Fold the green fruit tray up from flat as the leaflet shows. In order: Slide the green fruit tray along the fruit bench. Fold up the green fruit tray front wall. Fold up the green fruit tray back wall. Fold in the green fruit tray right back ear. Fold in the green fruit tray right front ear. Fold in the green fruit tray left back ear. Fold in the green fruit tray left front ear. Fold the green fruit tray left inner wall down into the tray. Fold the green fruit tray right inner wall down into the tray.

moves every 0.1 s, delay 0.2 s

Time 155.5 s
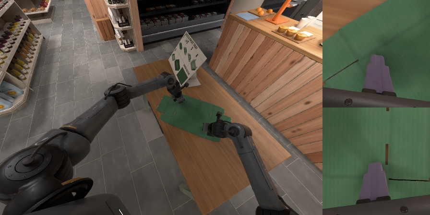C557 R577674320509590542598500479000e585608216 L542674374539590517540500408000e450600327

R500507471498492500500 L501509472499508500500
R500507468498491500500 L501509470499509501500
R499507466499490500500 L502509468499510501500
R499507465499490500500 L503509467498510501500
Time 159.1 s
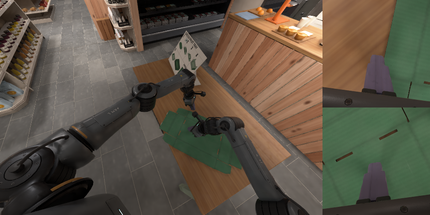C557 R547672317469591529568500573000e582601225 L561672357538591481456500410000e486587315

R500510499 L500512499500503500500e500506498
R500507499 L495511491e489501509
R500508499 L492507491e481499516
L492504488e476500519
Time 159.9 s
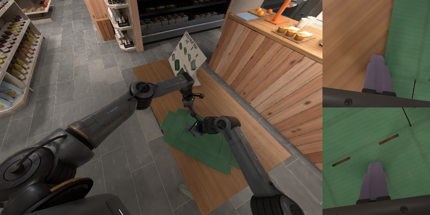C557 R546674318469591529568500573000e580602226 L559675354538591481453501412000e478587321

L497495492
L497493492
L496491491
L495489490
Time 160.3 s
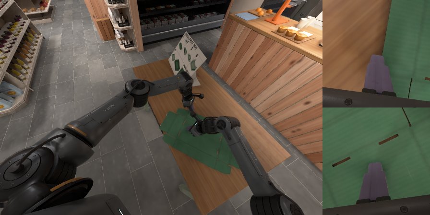C557 R546674318469591529568500573000e580602226 L559672354538591482454502411000e475586322

L495487488
L494486486
L492487482
L490488479
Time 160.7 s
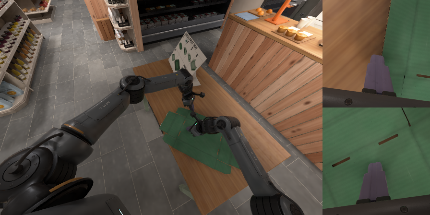C557 R546674317469591529568500573000e580602226 L557667352538591482454502411000e469584326

L488491474
L486495470
L485501468
L485508468
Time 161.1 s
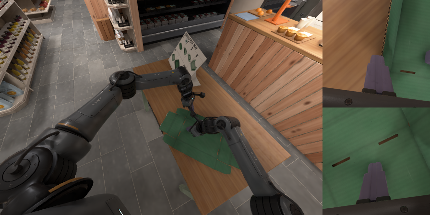C557 R546674317469591529568500573000e580602226 L554660344539591482454502411000e459582330

L486515471
L488517477
L491516484
L494512491
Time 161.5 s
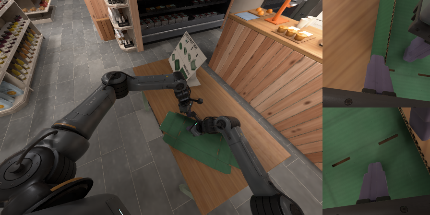C557 R546674318469591529568500573000e580602226 L549664334538590481453501411000e451585331

L500501503
L504491512
L497482512
L484476504
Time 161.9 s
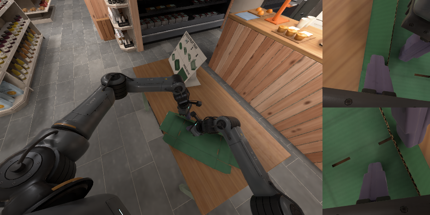C557 R546674318469591529568500573000e580602226 L549663335538590480453500412000e452585331

L471481490
L464489478
L464498469
L468502463
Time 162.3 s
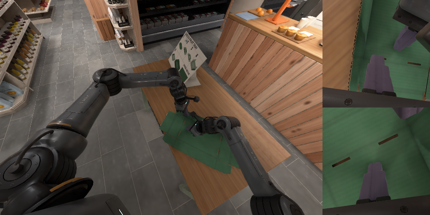C557 R546674318469591529568500573000e581602226 L538656332538591481453500412000e440582333

L474506459e475510498
L479509457e482512497
L484511455
L487511454
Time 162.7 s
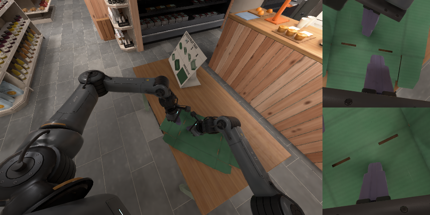C557 R546674318469591529568499573000e581602226 L527657314538591481453500412000e428585333

L488512454
L488512454
L489515456
L492519460
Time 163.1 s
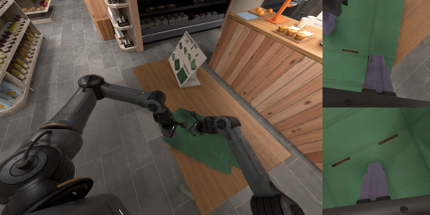C557 R546674318469591529568499573000e581602226 L522662294538591481453500412000e426590332

L497519471
L500517482
L501511491
hold
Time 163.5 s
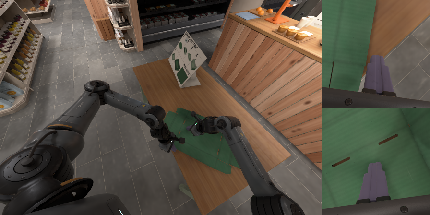C557 R546674318469591529568499573000e581602226 L520670281538591480453500412000e429597330

L499501500
hold
hold
hold
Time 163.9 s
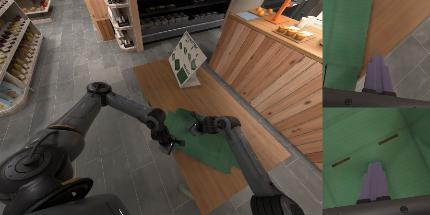C557 R546674318469591529568500573000e581602226 L520671281538591480453500412000e430597330

hold
L499500499
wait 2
L500505499
L501510500
L502509503500499500500
L504506507
L504504509
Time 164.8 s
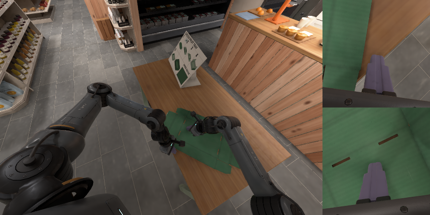C557 R546674318469591529568500573000e581602226 L521674281537591480453500412000e430599329

L505502511
L506502512501500500500
L506502511
L506499510
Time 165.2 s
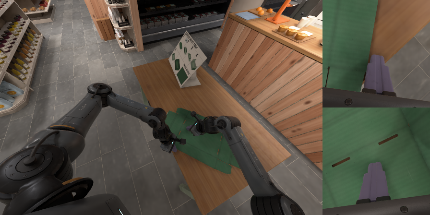C557 R546674318469591529568499573000e581602226 L522674284537591479453499412000e430598329

L506496510
L506492509
L505489506
L504487506
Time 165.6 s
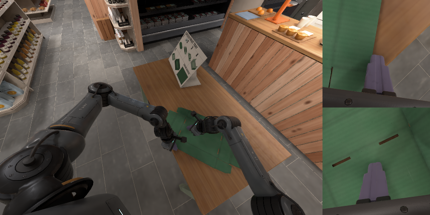C557 R547674319470590530568498573000e581602226 L523674286536591479453498412000e431598330

L505486507
L506484509
L508483511
L510483515
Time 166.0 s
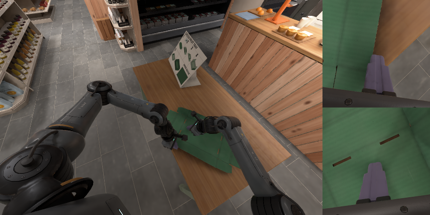C557 R547674319470590531568498573000e581602226 L523669287536591479453498412000e431595331

L512485519
L514488524
L515493527
L515501527e507495501
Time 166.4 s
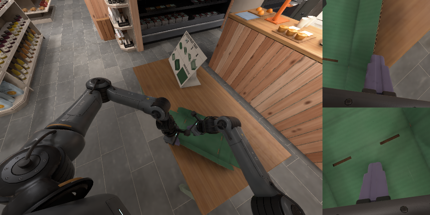C557 R547674319470590531568498573000e581602226 L527661293536591479453498412000e433591332

L513507525e506496501
L511511522
R497507494 L508515518
R500499493 L504514510
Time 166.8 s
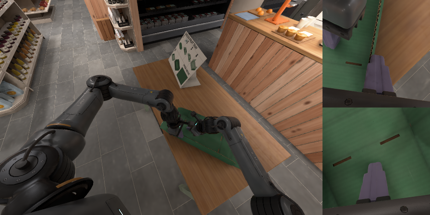C557 R547674318470590530568498573000e581602226 L533662304537591480453500412000e435590332

R505490490
R520486487 L494498492
R536489483e519498480 L490490484
R543496478 L487491476
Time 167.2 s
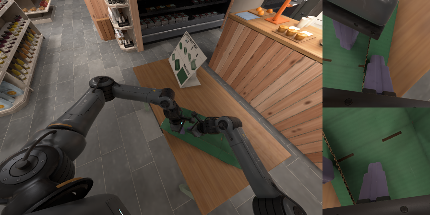C557 R549671316470591529568499573000e585600223 L534665307538590480454500411000e436590332

R542501477 L484497471500499500500
R535506482 L483502480500493500500
R526510488 L483506494500486500500
R513512494 L481508501500483500500
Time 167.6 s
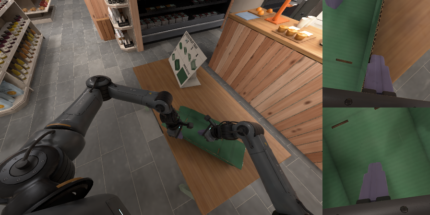C557 R567670307470591529568500573000e592600214 L528662296538591481455500411000e431591332

R503512498 L480508502500482501500
R500510500 L479507502500482500500
R500508500 L480506502500482500500
R500509500 L479505503500482500500
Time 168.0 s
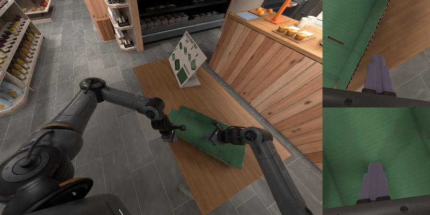C557 R572674304469591529568500573000e593601212 L520665296541591492480500402000e423593331

L481504504500483500500
L484504502500486500500
L489503501500490500500
L494501501500495500500
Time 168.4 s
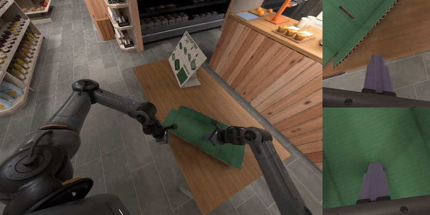C557 R572674305469591529568500573000e593601212 L512667298542591503506500400000e416593329

hold
hold
hold
L501500504500502500500
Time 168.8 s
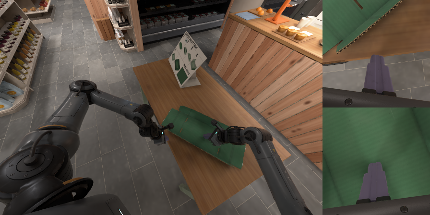C557 R572674305469591529568500573000e593601212 L510668298542591506513500401000e415593329

L502500509500503500500
L503500512500504501500
L504500514500504501500
L506500517
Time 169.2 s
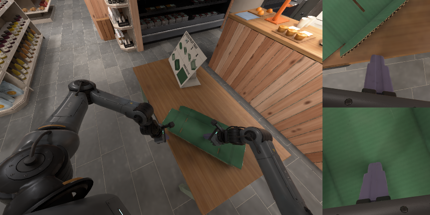C557 R572674305469591529568500573000e593601212 L511668302542591504508500400000e414593329

L509500521500501500500
L514500525
L520500527
L525500522
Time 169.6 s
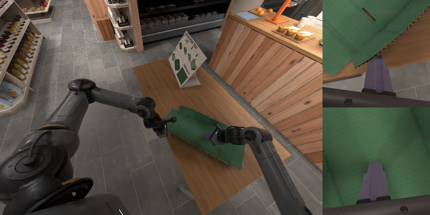C557 R572674305469591529568500573000e593601212 L515668310542591503507500400000e416592329

L528500515e524500505
L528501507
L527502501
L527503493
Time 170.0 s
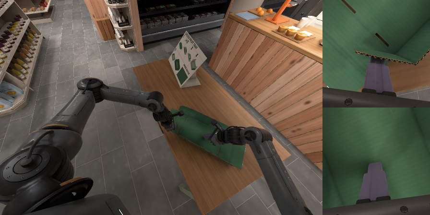C557 R572674305469591529568500573000e593601212 L527668317542591503507500400000e426592331

L526503487
L522504481
L516504479
L510504481
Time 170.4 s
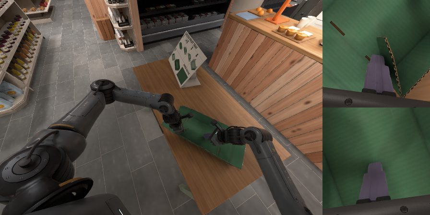C557 R572674305469591529568500573000e593601212 L539670311541591503507500400000e439595331

L507503486
L504501491
L500500497
L497500505
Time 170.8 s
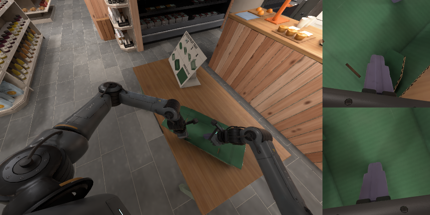C557 R572674305469591529568500573000e593601212 L542670306541591503507500400000e444597330

L493500513
L485499521
L478499525
L473499521
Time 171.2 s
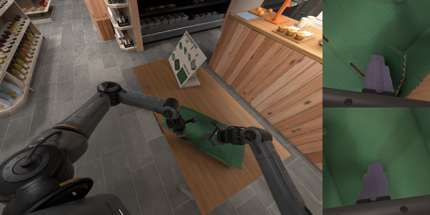C557 R572674305469591529568500573000e593601212 L539670311542591503507500400000e439596330

L474497516
L486490522500503500500
L501483532500506500500
L511478541500508500500
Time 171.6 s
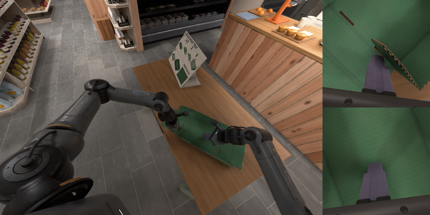C557 R572674305469591529568500573000e593601212 L529668320542591502505500400000e428593331

L513477545500509500500
L514479546500509500500
L517483546500509500500
L522489547500509500500
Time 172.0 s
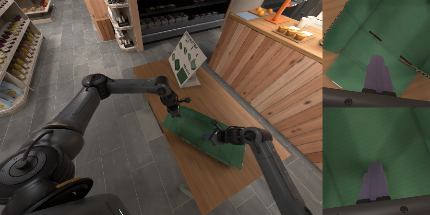C557 R572674305469591529568500573000e593601212 L535659339542591497492500400000e433587333

L525496546500508500500
L525507542
L521518537500501500500
L511528521
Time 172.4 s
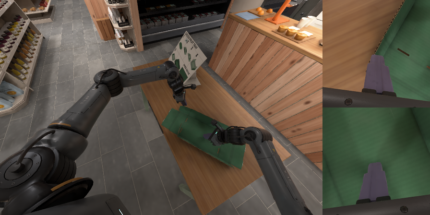C557 R572674305469591529568500573000e593601212 L546658361541591491481499402000e451583332

L501531505
L490522492
L483508483
L479501474501499500500
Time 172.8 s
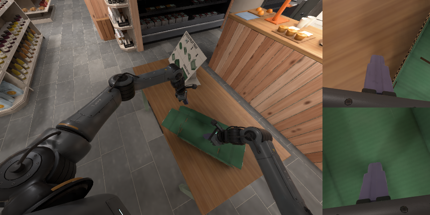C557 R572674305469591529568500573000e593601212 L547668363541591491480499402000e457587330

L479501466501498500500
L487501462500498500500e471503503
L497502462499498500500
L508502465499498500500
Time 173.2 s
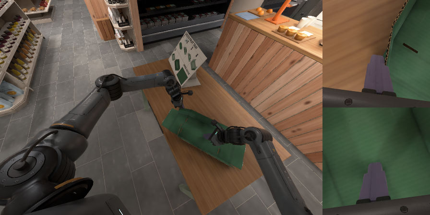C557 R572674305469591529568500573000e593601212 L539667347542591494483501401000e441589332

L515503469
L521504475500498501500
L525504482
L525504488500498500500
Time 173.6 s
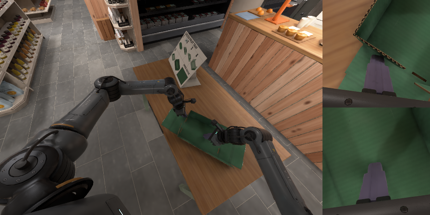C557 R572674305469591529568500573000e593601212 L545669336542591495486500401000e444591331

L524504495
L521504500500498500500
L518502502500498500500
L511501503
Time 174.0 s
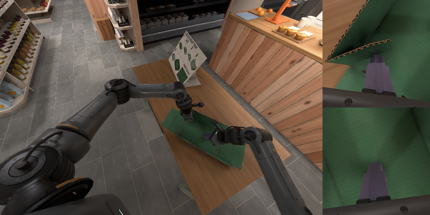C557 R572674305469591529568500573000e593601212 L556670333541591496489500401000e455593329

R500507499 L504499502500499499500
R500501499 L494494500500498500500
R500492499 L487487498500498500500
R504480497500503500500 L482479499500498500500
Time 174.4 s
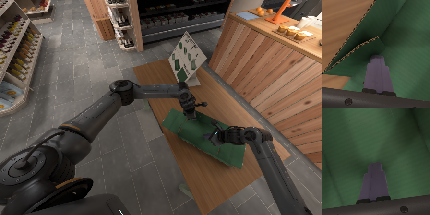C557 R572674304469591529568500573000e593601212 L558669334542591496491500400000e457592328

R509470495500506501500 L481474500500498500500
R514465488499509501500e516486482 L491472496500500500500
R515464480499510501500e522477474 L502474489500504500500
R515471468499510501500e524479464 L513481476500506500500
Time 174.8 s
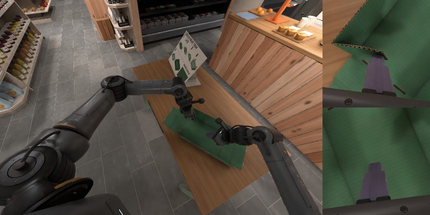C557 R576660300472591532576501565000e598596207 L552657332542591497492501400000e449588331

R513482459499510501500e520491457 L519490465500508500500
R510492454499510502500e516499452 L520503461499508501500
R508497453499510502500 L518515464499508500500
R508499453499510501500 L513529474500508500500
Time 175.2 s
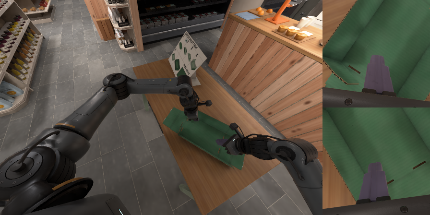C557 R581653285475590535584503554000e607591189 L558654320541591493482500402000e457587330

R508499453499510501500 L507537485500508500500
R508501453499510502500 L504536493
R508505455499510502500 L501530498
R507517464499510501500 L500522500
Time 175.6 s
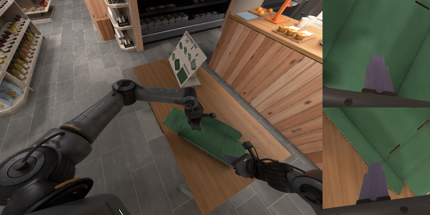C557 R585652264479590537591505540000e610591166 L562668312540591488472500404000e462593327

R506527474499509501500 L499515500
R504527487499507501500 L499509501
R502522496500505501500 L499508501
R501513500 L499509501
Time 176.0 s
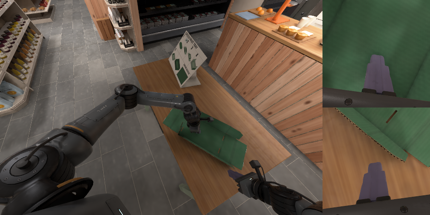C557 R588662252483591538596507528000e608592153 L563674312541591488472500404000e462596326

hold
hold
hold
R502504506500502500500
R506508512500504500500
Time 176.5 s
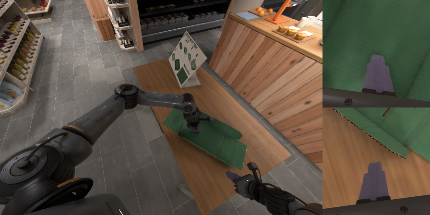C557 R588665252483590539596507526000e607593152 L563674311541590488472499404000e462596326

R510506515
R514501518
R518499526499501500500
R517499534499503501500
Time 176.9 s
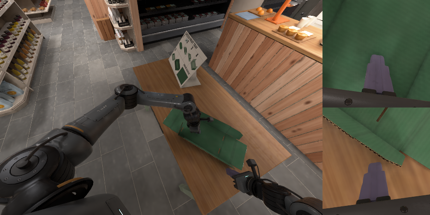C557 R591667258484590539597507522000e608595158 L563674311541590488472499404000e462596326

R510500534499503501500
R502500530500503501500
R493501527500504501500
R487502526500504501500
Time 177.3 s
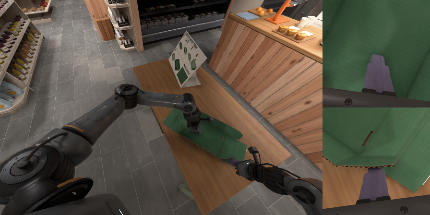C557 R597667271484591539598509519000e608597173 L563674312541590488472499404000e462596326

R480503522499503501500
R475503518499503501500
R475504512500503501500
R477504507500503502500
